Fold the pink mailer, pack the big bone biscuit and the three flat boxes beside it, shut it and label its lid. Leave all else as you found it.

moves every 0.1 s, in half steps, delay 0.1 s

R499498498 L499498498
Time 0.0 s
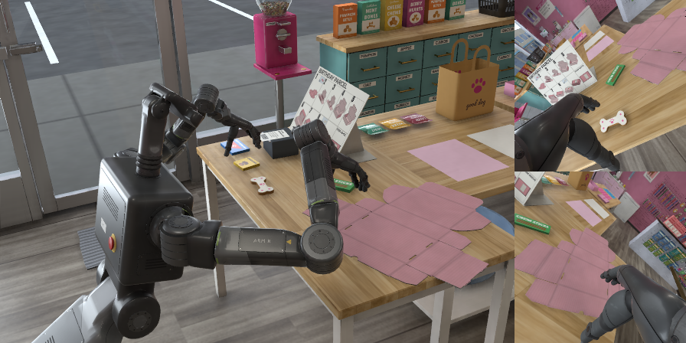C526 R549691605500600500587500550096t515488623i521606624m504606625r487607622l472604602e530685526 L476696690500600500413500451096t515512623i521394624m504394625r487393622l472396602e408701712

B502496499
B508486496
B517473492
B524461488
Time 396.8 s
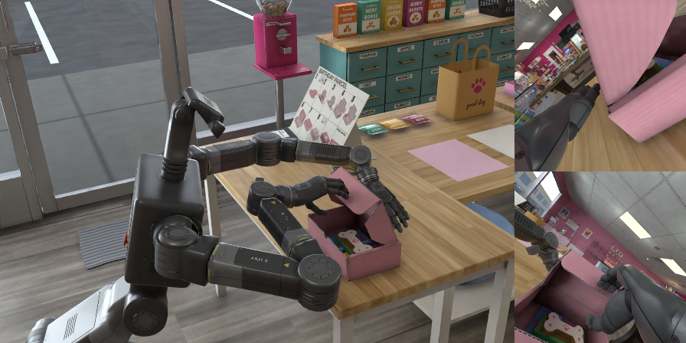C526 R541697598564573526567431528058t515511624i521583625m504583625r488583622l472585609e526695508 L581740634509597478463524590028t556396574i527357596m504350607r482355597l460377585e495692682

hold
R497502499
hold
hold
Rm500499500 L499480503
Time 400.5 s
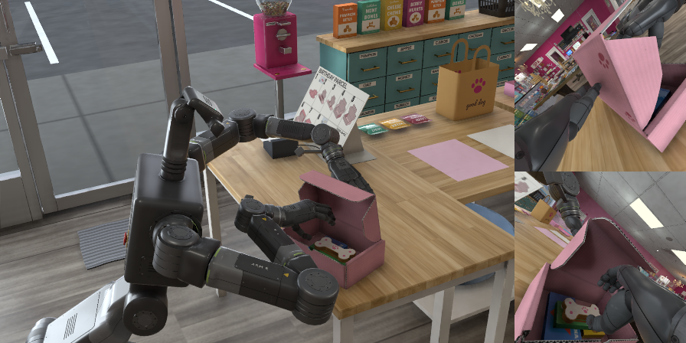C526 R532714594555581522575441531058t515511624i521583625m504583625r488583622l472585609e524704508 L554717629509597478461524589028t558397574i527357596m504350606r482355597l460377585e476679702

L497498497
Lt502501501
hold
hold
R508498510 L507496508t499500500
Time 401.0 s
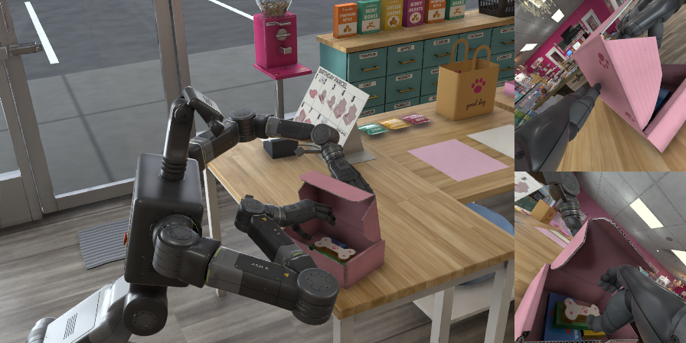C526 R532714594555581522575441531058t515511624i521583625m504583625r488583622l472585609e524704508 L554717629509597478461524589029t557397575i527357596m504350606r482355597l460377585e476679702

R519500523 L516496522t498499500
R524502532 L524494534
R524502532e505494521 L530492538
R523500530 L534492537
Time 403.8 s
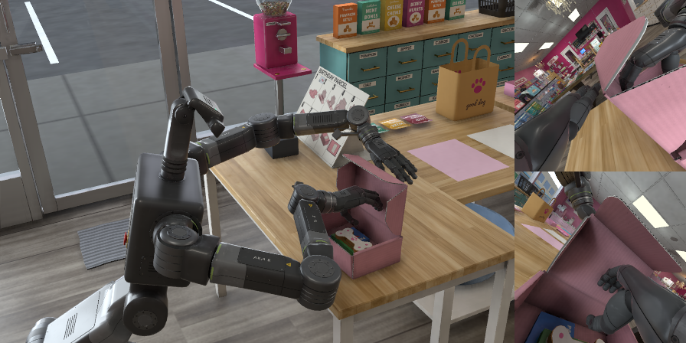C526 R567715614555581522575441531058t515511624i521583625m504583625r488583622l472585609e526701517 L586706640515595473453531583028t557397574i527357596m504350606r482355597l460377585e494677684

R454494478501498497500i500500501e497500480 Lt496499500
R435488470501496497500 Lt497499500
R431480467501494496500i500499500 Lt502501500
R435476470501494496500 Lt502501500
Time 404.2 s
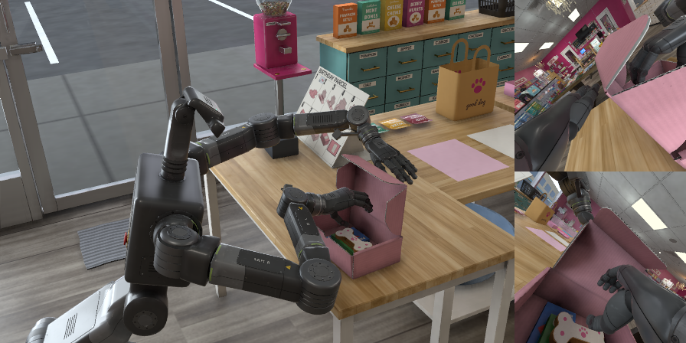C526 R557714610555580524573440532058t515511624i521584626m504583625r488583622l472585609e526701513 L586706640515595473453531583027t553395574i527357596m504350606r482355597l460377585e494677684

R443470471502494495500e498490477
R450456473504494494500
R459442474504496492500
R467426478503496490500e500466483
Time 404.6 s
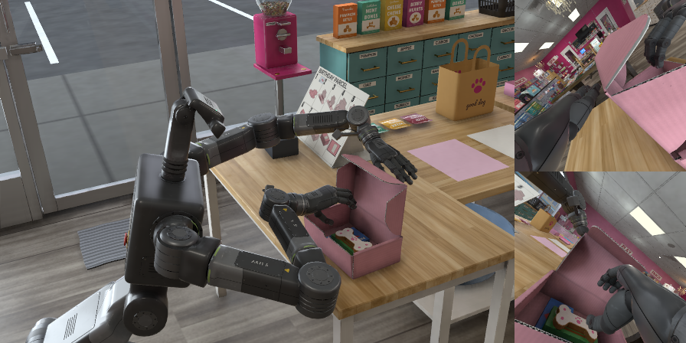C526 R546706604558577528569436533058t515511624i521583625m504583625r488583622l472585609e526700508 L586706640515595473453531583028t555396574i527357596m504350606r482355597l460377585e494677684

R474418481505494490500 Lm500501500
R488416489505494490500 Lm500497496
R501420496503496490500e504458492 Lm500496495
R518418504503498490500
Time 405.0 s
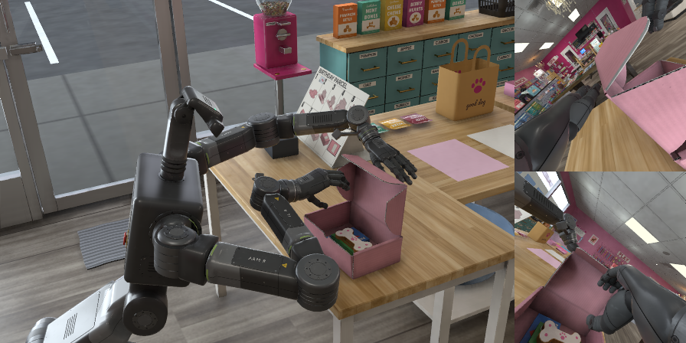C526 R542690601562572533563430534058t515511624i521583625m504583625r488583622l472585609e526693506 L585706639515595473453531583027t555396574i527357596m504351608r482355597l460377585e494677684

R530422513506498492500
R536446519506498492500
R541474522504498492500e502494506 Lm500501500
R546500524502498495500 Lm500497496
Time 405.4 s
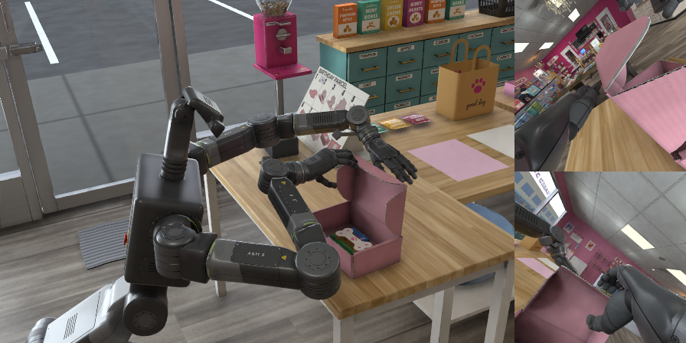C526 R549677604565567535559426532058t515511624i521583625m504583625r488583622l472585609e526686506 L586706640515595473453531583028t555396574i527357596m504350606r482355597l460377585e494677684

R551514525502500495500
R544526523503500497500
R534524518503500497500
R518516511
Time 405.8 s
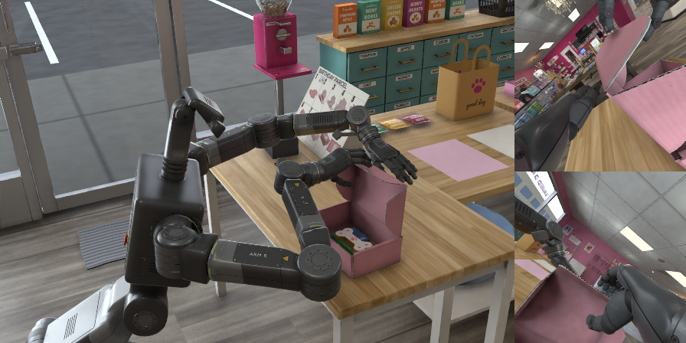C526 R559680610567565536557424532058t515511624i521583625m504583625r488583622l472585609e527688509 L586706640515595473453531583028t555396574i527357596m504350606r482355597l460377585e494677684

hold
hold
hold
R508506504499500503500 L487496492500488500500
R514514510e500502506 L473494484500480500500
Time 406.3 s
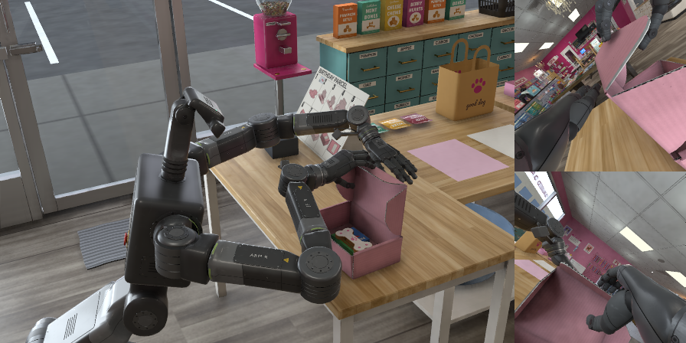C526 R561682611567564537556423531058t515511624i521583625m504583625r488583622l472585609e527691509 L586706640515595473453531583028t555396574i527357596m504350606r482355597l460377585e494677684

R501518504499500503500 L469494483
R482516491499500504500 L474494486500494500500
R475520483498500505500 L476498485
R478518484498500505500 L476496485
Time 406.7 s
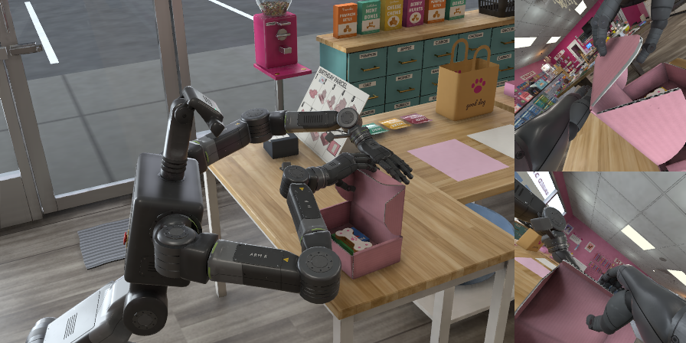C526 R561685611566566536558425532058t515511624i521584625m504584625r488583622l472585609e527691509 L581705637517595475446531578028t555396574i527357596m504350606r482355597l460377585e488675691

R481514488497500503500i500499500 L474498486
R482508489498500505500m500498500 L477498489
R478508486498500505500 L476500487
R473508484498500505500i500498500m500497500 L476502487
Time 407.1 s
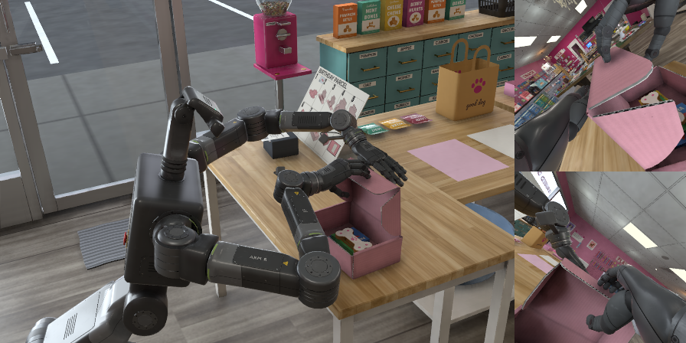C526 R557688609564568535560427533059t515511624i521584625m504585625r488583622l472585609e526693508 L576705634517595475445530578028t555396574i527357596m504350606r482355597l460377585e484675694

R468512481496500506500e499496490 L476504485
R468514481496500508500i500499500m500496500 L476506485
R469518483496500508500 L476506485
R471518484496500508500 L476506487
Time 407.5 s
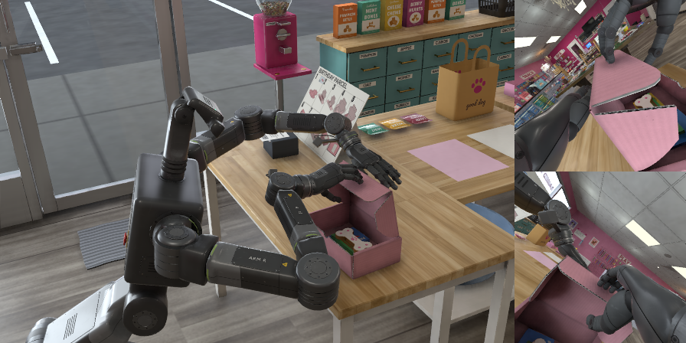C526 R551690605562571534562430535058t515511624i521583625m504585625r488583622l472585609e526692506 L571707632518595475445531578028t555396574i527357596m504350606r482355597l460377585e482675696

R475518488496500508500m500495499 L479508488
R480516490 L484508491m500501500
R487510494m500495500 L489504493m500497496
R495506498499500503500 Lm500496495
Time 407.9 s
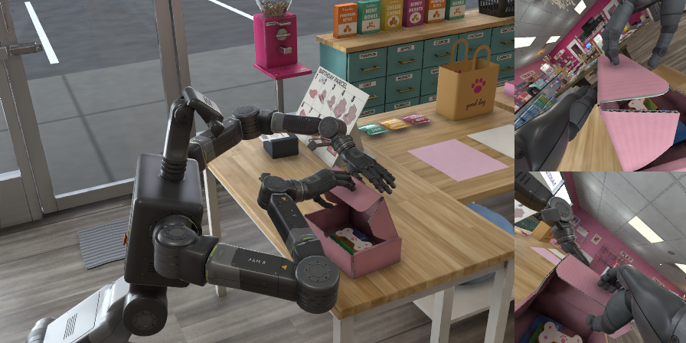C526 R546694603559574533564433536058t515511624i521583625m504584625r488583622l472585609e525694505 L567708629517595475445531578028t555396574i527357596m504350607r482355597l460377585e480675698

hold
hold
hold
Rm500496500 Lm500501500
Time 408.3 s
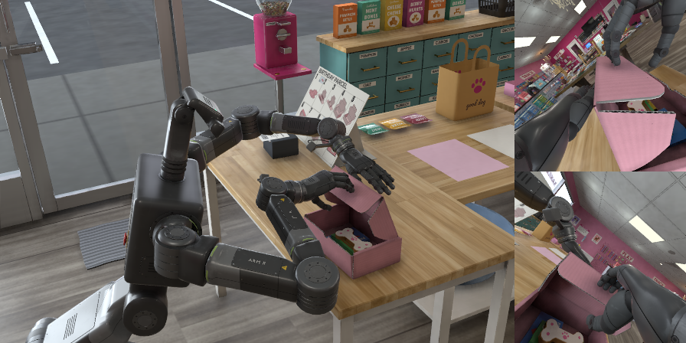C526 R545694602559574532565433536057t515511624i521582625m504583625r488583622l472585609e525694505 L567709629517595475445531578028t555396574i527357596m504350606r482355597l460377585e480675699

R495504498499500503500 L494500496m500497496
R489510493498500505500 L487502492
R482516489498500505500m500496500 L482506489t502500500
R478520486498500505500e497504492 L478508486t502500500e493494505
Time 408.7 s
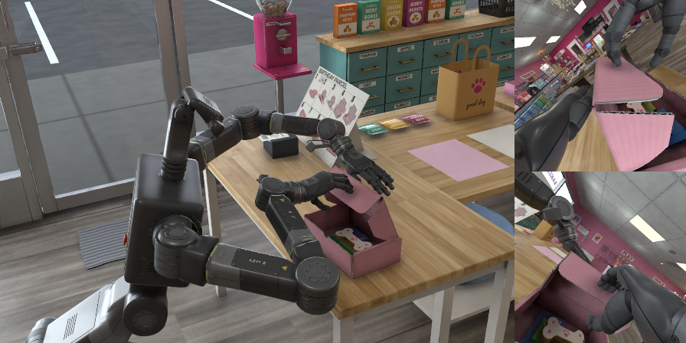C526 R544695602558575532566434537057t515511624i521582625m504582625r488583622l472585609e525694504 L566709629517595475445531578027t553396574i527357596m504351607r482355597l460377585e479675699

R478524486498500505500 L476512485502502499500t504501500
R478526486496500508500m500499500 L476514485t506502501
R481524488i500501500m500501500 L478516486t505502501
R484522491498500505500m500503500 L482514489t505502501
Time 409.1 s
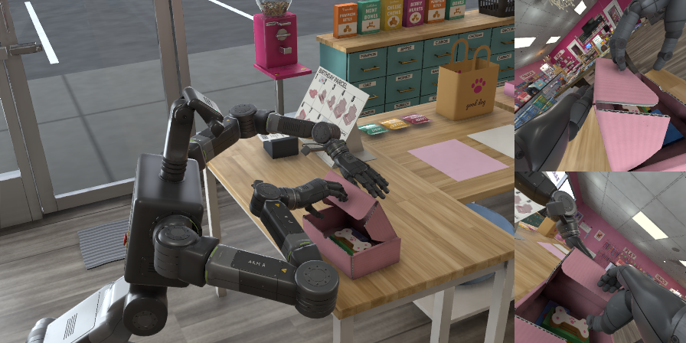C526 R539700599555578531568437538055t515511624i521581625m504579625r488583622l472585609e525696503 L562711626517595474445531578026t552394574i527357596m504350606r482355597l460377585e477675700

R487520494498500505500m500503500 L482512491
R490516495498502505500i500503501 L485512494t505503502
R493512498i500504501 L490508495t503502502
R497506499498500501500m500501500 Lt504503502
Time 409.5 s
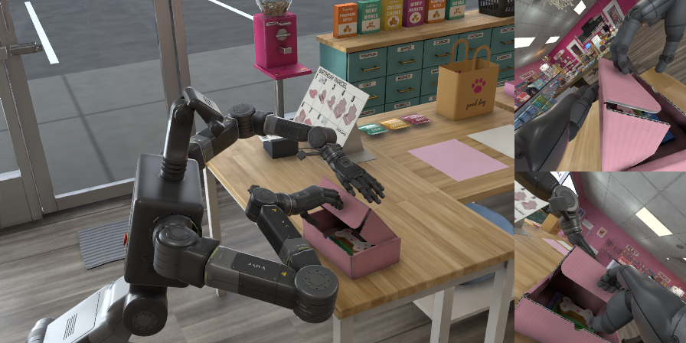C526 R536705598553580529570440539056t515511624i521581625m504582625r488583622l472585609e524698503 L559714625517595474445531578026t553394574i527357596m504350606r482355597l460377585e476675702

R500500500i500505500 L497502499t504503502
L497502499t507504502
Lt508504502
Ri501505500
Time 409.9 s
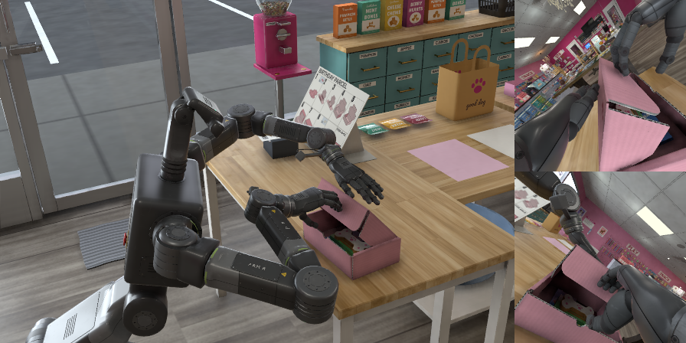C526 R536706597552580529570440539057t515511624i521581626m504583625r488583622l472585609e524699503 L559714624517595474445531578027t553395574i527357596m504350606r482355597l460377585e476675702

R501498496500500500500 L493502498502500499500t508504501
R499500492501498502500i501506500 L488502496
R497502491 L487502494
R493502492i500505500 L489502493t508504501
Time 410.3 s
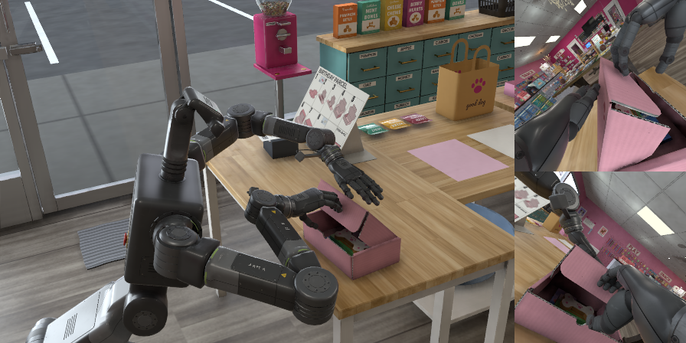C526 R536706597551581529570441540057t515511624i522582625m504583625r488583622l472585609e524699501 L558714624517595474444531577027t554396575i527357596m504350606r482355597l460377585e475675702

R494502494i500505500 L490504495
R494502494e498496494 L490506495
Ri499505500 Lt508504500
R497498499i499504500
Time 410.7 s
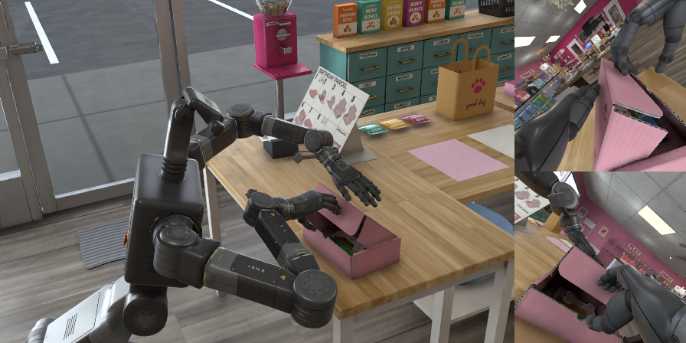C526 R535707595551581529570441540058t515511624i522583625m504583625r488583622l472585609e523699500 L557715624517595475444531577028t555396575i527357596m504350606r482355597l460377585e474675702

R500498500500500500500 Lt508503500
Lt511504499
hold
Ri500503500 Lt507503500
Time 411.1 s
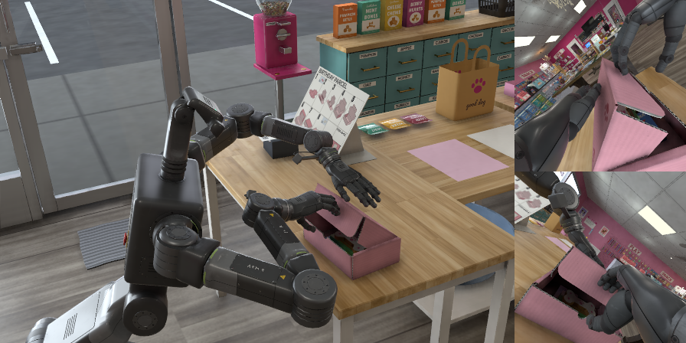C526 R534707595551581529570441540058t515511624i521584626m504583625r488583622l472585609e523699500 L556716623517595475444531577029t557397574i527357596m504350606r482355597l460377585e474675702

hold
Lt504502501
hold
Lt502502501
Lm500501500
R500498500i500502499 L497500497t502502501m500497496
R497506497499500503500 L494504496502500499500t503502501m500496495
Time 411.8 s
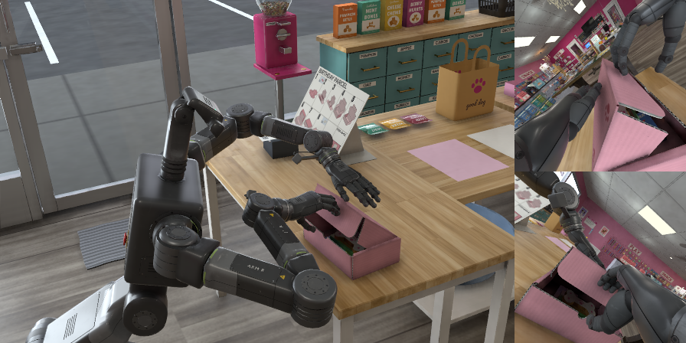C526 R534707595551581529570441540058t515511624i521584626m504583625r488583622l472585609e523699500 L556716623517595475445531578028t558397574i527357596m504350607r482355597l460377585e474675702

R494514496i500502500 L491508493t503501501
R492516494497500503500 L489510493t502501501
R492518496498500505500 L489508493
R492516496498500505500 L487508492t500501500m500501500
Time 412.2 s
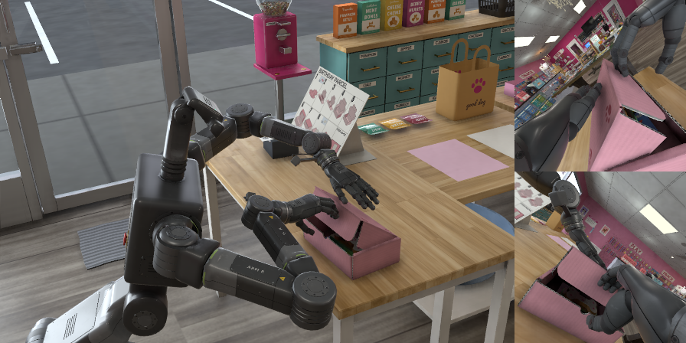C526 R533710594550582528571443541058t515511624i521583625m504583625r488583622l472585609e523700499 L555717623517595475445531578029t558397575i527357596m504350606r482355597l460377585e474676703

R494514496 L489508493m500497496
R497508497499500503500
L497500497t503501500
Lt499499501
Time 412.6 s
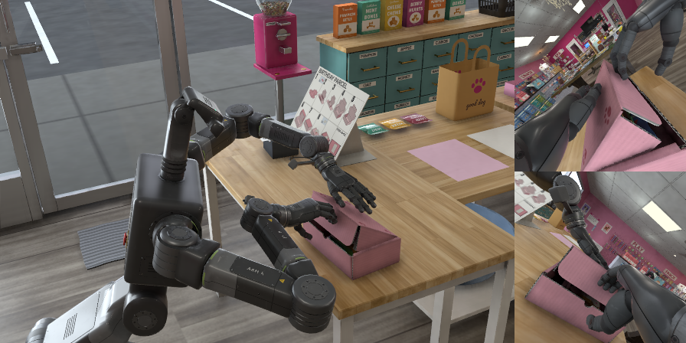C526 R532713594548584528572445542058t515511624i521584625m504583625r488583622l472585609e522702499 L553719622517595475445530578029t557398574i527357596m504351607r482355597l460377585e474676703

Ri501501500 Lt498499500
hold
Lt498499500
Ri500501500
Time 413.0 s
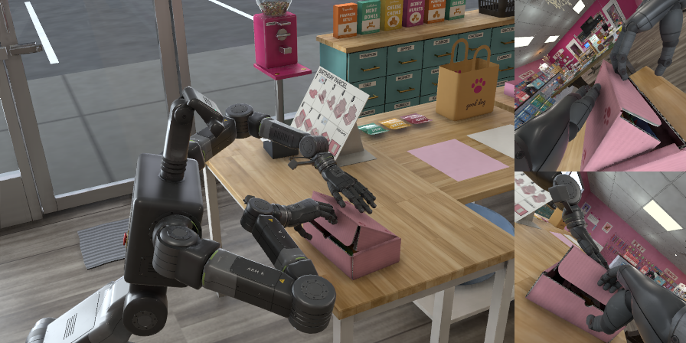C526 R532713594547584527573445542058t515511624i521584625m504583625r488583622l472585609e522702499 L553719621517595475445530578028t555397575i527357596m504350606r482355597l460377585e474676703

Lt502500500
Ri499500500 Lt501500500
hold
Lt502501500
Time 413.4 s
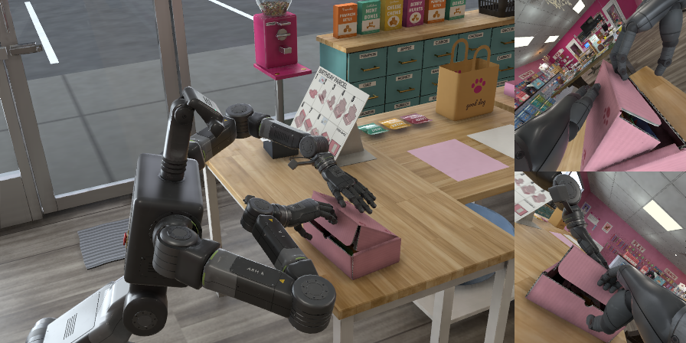C526 R532713594547584527573445542058t515511624i521583625m504583625r488583622l472585609e522702499 L553719621517595475445530578027t555396574i527357596m504350606r482355597l460377585e474676703

R497504499499502503500 L496500499
R497508497497502503500i500501501 L493500498t501500500
R497510497498500505500 L490502497499498498500
R495508498496500506500 L490504497e496492501
